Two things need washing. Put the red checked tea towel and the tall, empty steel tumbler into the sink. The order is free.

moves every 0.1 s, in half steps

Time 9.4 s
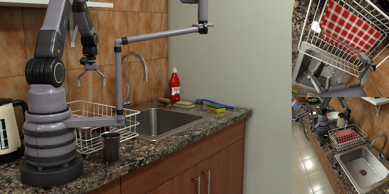C511 R440560611500600499400500492092

R500500500500500500491
R508504486500496500500
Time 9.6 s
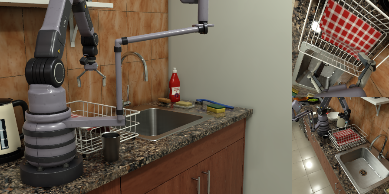C511 R440560611500600499400500492091

R519508465501490503477
R533512443500484504500
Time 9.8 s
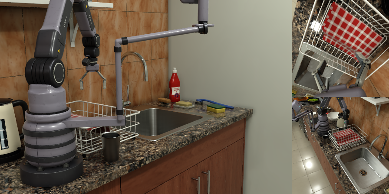C511 R442561606499600500401499487077

R544516424499480506476
R550520415499478506500
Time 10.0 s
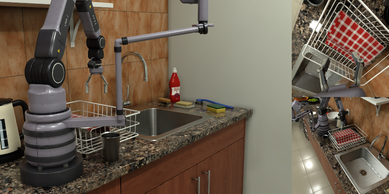C511 R448563598496600499402496479059

R552520412499476506485
R552520412499476506500
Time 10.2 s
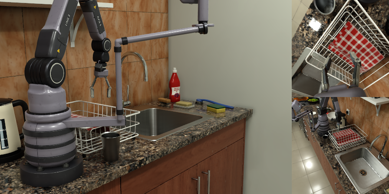C511 R453565589494600498405494471051

R551520409496474507491
R550520411496474507500
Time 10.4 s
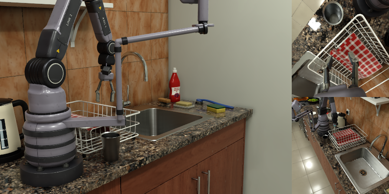C511 R458567579491600496408491462045

R553522410496474507500
R552524412497476505500
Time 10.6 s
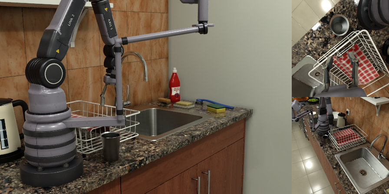C511 R463569572489599495411488456045

R550528415495476504500
R542538427495476504500
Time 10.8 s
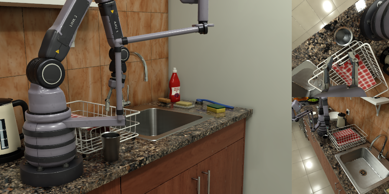C511 R469573561488599492416485447045

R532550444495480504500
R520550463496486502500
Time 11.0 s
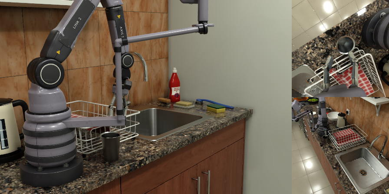C511 R472579556486599490420483442045

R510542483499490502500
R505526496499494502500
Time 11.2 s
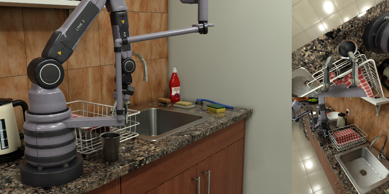C511 R473583554486598490422483439045

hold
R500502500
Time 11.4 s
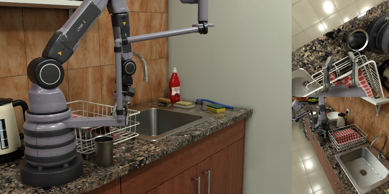C511 R473583554486598489423482439045

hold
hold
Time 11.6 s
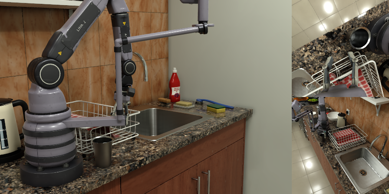C511 R473583554486598489423482439045

R497500498497506498500
R495502492493512493500
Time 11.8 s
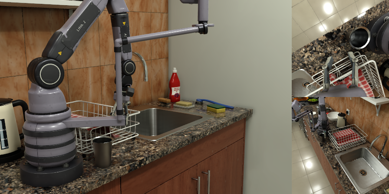C511 R472583554487598488421482442045

R494506487486520492500
R491508480481528488500
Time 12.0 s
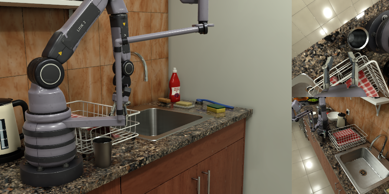C511 R472584552489598484416482449045

R490506478478530489500
R490506478478532489500
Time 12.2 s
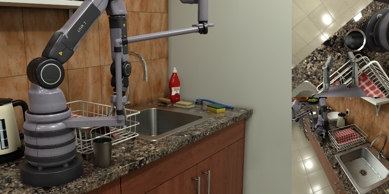C511 R471585550491597477410482460045

R490508478477532491500
R488508478476532493500
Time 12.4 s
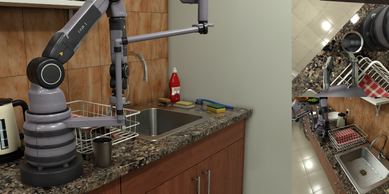C511 R470585547491595470406482472045

R489514477477530495500
R488524474479528496500
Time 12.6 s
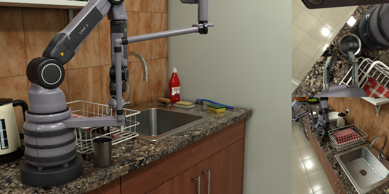C511 R469587545490593465403482482045

R489536472486520496500
R491548473
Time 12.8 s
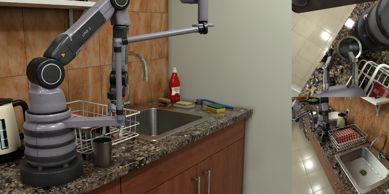C511 R467592542488591460402483491045

R493548477
R493542481
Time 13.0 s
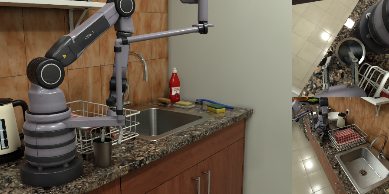C511 R466597539488591460402483491045

R495526490
R498512496
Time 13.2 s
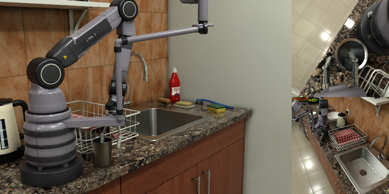C511 R466599539488591460402483491045

hold
R500500500499500502460
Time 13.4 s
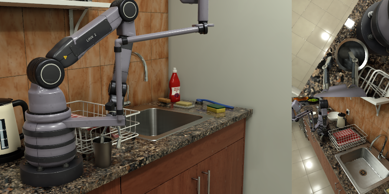C511 R466599538488591460402483491045

R500498500499500502460
R500500500500500500460
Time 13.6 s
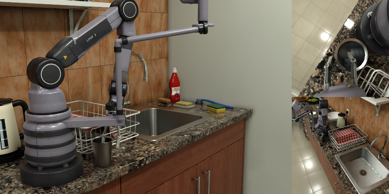C511 R466599538487591460402482491034

R500500500500500500462
hold
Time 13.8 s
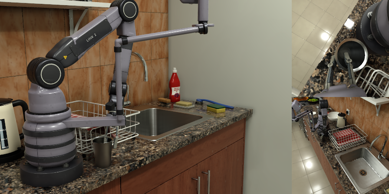C511 R466599538487591460402482491017

hold
hold
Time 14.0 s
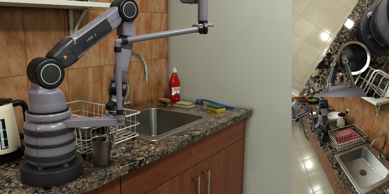C511 R466599538487591460402482491007

hold
hold
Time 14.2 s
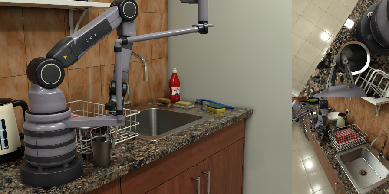C511 R466599539487591460402482491006

hold
R510476506501504498500
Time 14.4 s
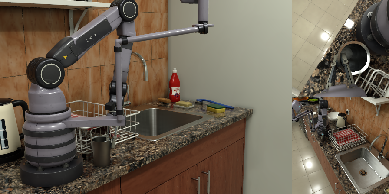C511 R466599539487591460402482492006

R518456516501508498500
R530454532500518500500
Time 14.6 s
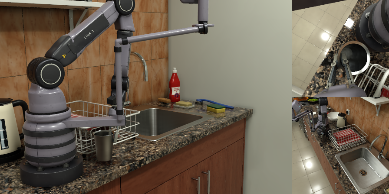C511 R468593541486591460402483496006

R537464546499528502500
R545476556502536501500
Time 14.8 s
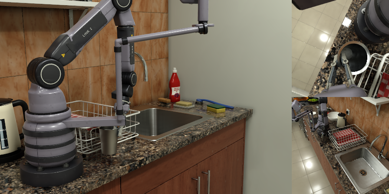C511 R473590546481591462402483507006

R546488559502540501500
R548494560502540501500
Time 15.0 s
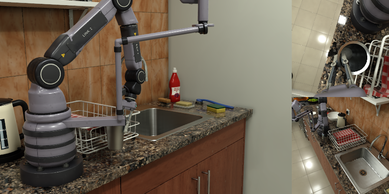C511 R478589553476591466404483521006

R548494560503540499500
R547492557501540498500
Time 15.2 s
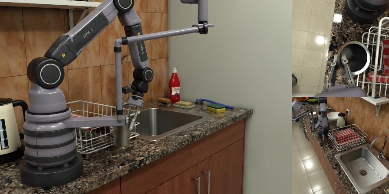C511 R483588559472591470408483535006

R547492557500540500500
R549494558500538500500
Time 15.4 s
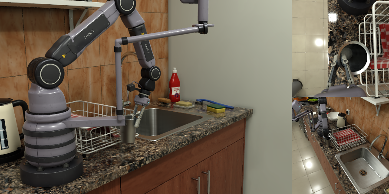C511 R488587565467591474414483548006

R549494558503538499500
R549494558503540499500
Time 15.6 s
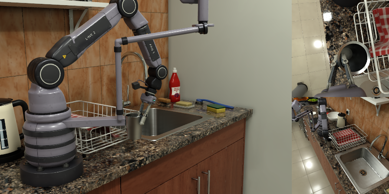C511 R493587571465591480422483560006

R547492557500540500500
R547492557500538500500
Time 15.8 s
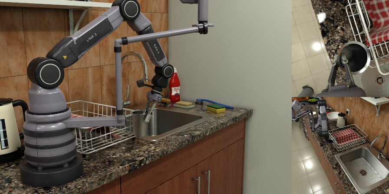C511 R497586576462591484429483568006

R546494559501538498500
R542494558501540498500
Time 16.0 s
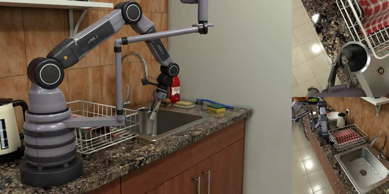C511 R503585584461591490442483580006

R536494560501540498500
R532494562501538498500
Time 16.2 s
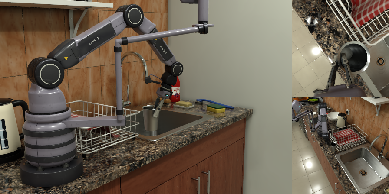C511 R507585590460592496454484587006

R527496563503538499500
R519496565502538501500
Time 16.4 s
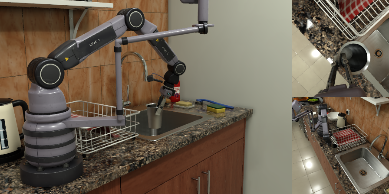C511 R510584597460592503467483593006

R514496565500540500500
R508496568501540498500
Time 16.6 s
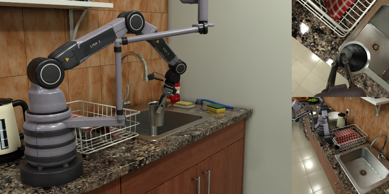C511 R511584604461592508481484597006

R502496569501538498500
R498496569500538500500
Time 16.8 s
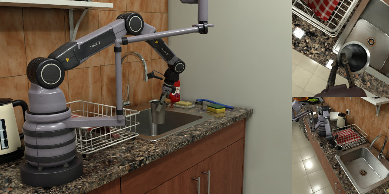C511 R511584612463592513494484599006

R493498569500540500500
R491498572501540498500
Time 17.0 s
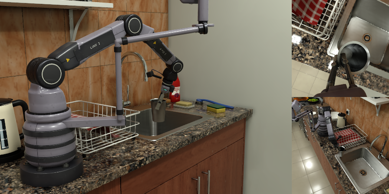C511 R510583619466592518509484598006

R491498572501540498500
R492500570501540498500
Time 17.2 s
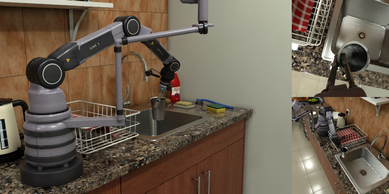C511 R509583625469592522520484597006

R490504569500538500500
R490514566500538500500
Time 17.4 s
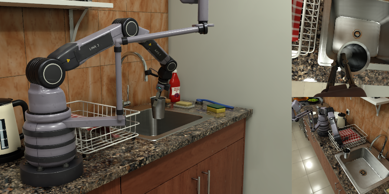C511 R508584632472592526533484593006

R493528561500538500500
R493550554501536498500
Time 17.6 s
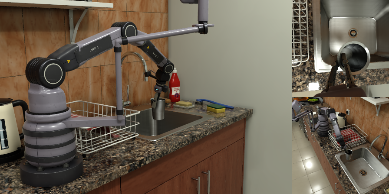C511 R507588641477593530549484586006

R493568545501534498500
R493582534500530500500
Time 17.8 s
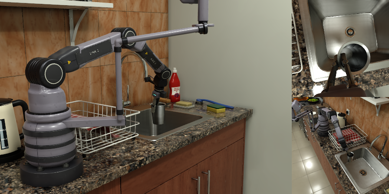C511 R506596645482593533559484579006

R495590523500526500500
R496592514501522498500
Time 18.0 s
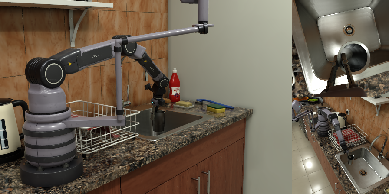C511 R506606647485593534566484573006

R496592510501518498500
R496592507500516500500
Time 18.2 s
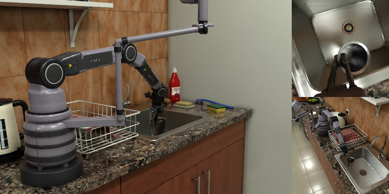C511 R505616648487593535570484569006

R497590505500516500500
R497588505500516500500
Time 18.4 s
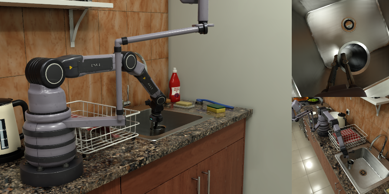C511 R505625648489593536575484565006

R496580507500514500500
R497564505500512500500
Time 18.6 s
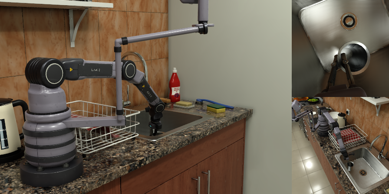C511 R504634649491593536578484561006

R501546503501508498500
R502522501
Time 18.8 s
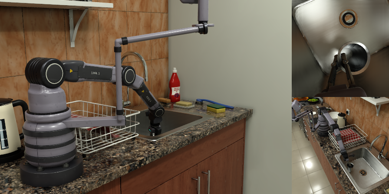C511 R505638649492593536579484559006

R500506500
hold
hold
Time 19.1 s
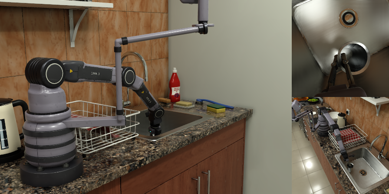C511 R505638649492593537579483559006

R500502500
R500506500
